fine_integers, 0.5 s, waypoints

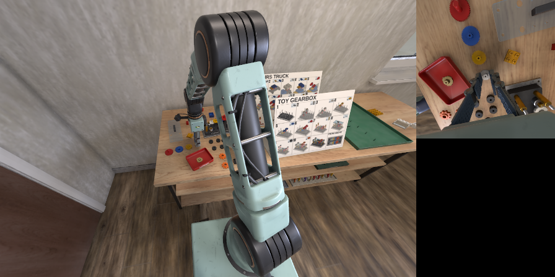R 500 115 28, 0 1 -100, 99 12 0, 22. Base. Head -8 48. Camera -2 124 604, 66 -9 -74, -14 -99 0
49999,11495,2762,-20815,-23475,-59,2187,0,0,0,-1385,8364

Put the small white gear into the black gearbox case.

50022,11504,2739,-20816,-23477,-62,0,3,-3,0,-1357,8341
